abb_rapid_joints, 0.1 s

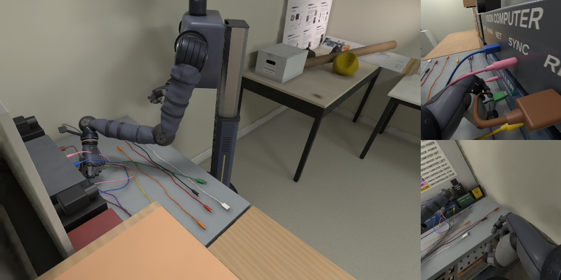R joints -48 18 9 123 89 -45 -15, 253 -147 102, 0 87 -50, 100 1 0, 13, tips 17 27 107, 17 67 108, 6 43 74, -10 40 66, -21 39 59. L joints 15 8 -11 82 -39 -110 141, 478 385 49, 31 41 -86, 69 -71 -9, 4, tips 17 -31 107, 18 -56 110, 6 -43 71, -10 -40 63, -21 -39 57. Torso joints 762. Base. Camera 58 1108 786, -7 -80 -59, -100 4 6
T_ROB_R: MoveAbsJ [-47.5,18.1,8.9,123.3,89.2,-45.0,-14.7], vmax, fine, tool0;
T_ROB_R: g_MoveTo 13.4;
T_ROB_R: Set_thumb [16.8,26.9,106.7];
T_ROB_R: Set_index [17.3,67.3,108.0];
T_ROB_R: Set_middle [6.4,43.2,74.0];
T_ROB_R: Set_ring [-9.8,40.2,65.8];
T_ROB_R: Set_little [-21.0,38.7,59.3];
T_ROB_L: MoveAbsJ [15.1,8.4,-10.7,81.5,-38.9,-110.2,141.0], vmax, fine, tool0;
T_ROB_L: g_MoveTo 3.7;
T_ROB_L: Set_thumb [17.4,-31.1,107.5];
T_ROB_L: Set_index [18.2,-56.4,109.9];
T_ROB_L: Set_middle [6.4,-43.3,71.1];
T_ROB_L: Set_ring [-9.9,-40.3,63.0];
T_ROB_L: Set_little [-21.0,-39.3,56.8];
Set_torso [762.3];
Set_base [0.0,0.0,0.0];

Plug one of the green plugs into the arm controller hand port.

T_ROB_R: MoveAbsJ [-47.4,18.2,8.7,123.3,88.8,-44.9,-14.3], vmax, fine, tool0;
T_ROB_R: Set_index [17.7,67.8,108.1];
T_ROB_R: Set_middle [6.4,43.8,73.5];
T_ROB_R: Set_ring [-9.8,40.1,65.8];
T_ROB_R: Set_little [-20.7,38.7,59.3];
T_ROB_L: MoveAbsJ [15.8,8.5,-10.4,80.3,-38.8,-109.5,141.1], vmax, fine, tool0;
T_ROB_L: g_MoveTo 0.0;
T_ROB_L: Set_thumb [18.4,-43.1,101.5];
T_ROB_L: Set_index [21.2,-41.3,100.6];
T_ROB_L: Set_middle [6.4,-43.3,68.7];
T_ROB_L: Set_ring [-9.9,-40.3,60.6];
T_ROB_L: Set_little [-20.2,-40.3,55.4];
